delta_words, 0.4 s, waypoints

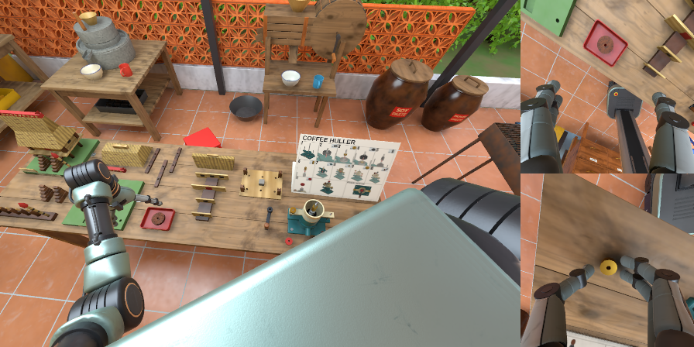R 466 895 233, 0 100 0, -94 0 -35, 37, tips 0 -27 145, 12 27 147, -12 26 147. L -429 669 270, 0 100 0, 90 0 44, 126, tips 0 75 145, 12 -74 147, -12 -74 147. Base. Head -26 57. Camera 1680, 0 84 54, 100 0 0

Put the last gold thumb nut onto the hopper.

R down 8 away 1 tipaway 0 close 1t500500500i500500500m500500500 L right 0 B500500500
